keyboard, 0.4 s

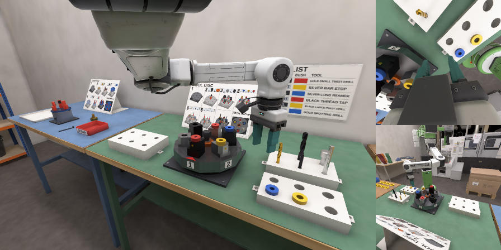R 232 267 495, 0 100 1, 40 1 -91, 48. Base. Camera 415, -1 36 93, 100 4 0

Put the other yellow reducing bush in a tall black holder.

> d41 f34 s80
